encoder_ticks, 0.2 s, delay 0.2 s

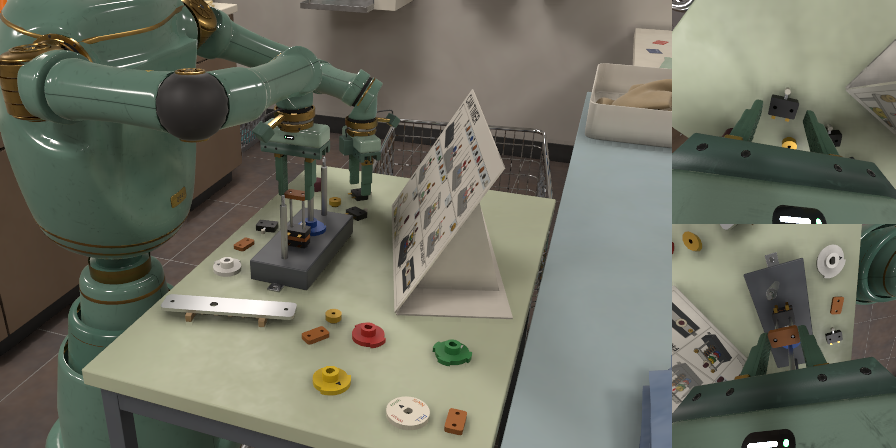R joints 102 21 -96 110 -119 101 -29, 411 -38 148, 0 1 -100, -100 7 0, 39. L joints 52 53 -54 110 103 -116 -58, 443 286 31, 0 0 -100, 60 -80 0, 57. Torso joints 307. Base. Camera 814 -1149 662, -26 86 -44, 96 29 0
3210,2286,957,3295,688,3200,1722,39,2638,2654,1433,3295,3223,725,1393,57,307,0,0,2048

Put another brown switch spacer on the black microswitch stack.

3198,2286,947,3294,678,3190,1726,29,2638,2654,1433,3295,3223,724,1394,57,307,0,0,2048
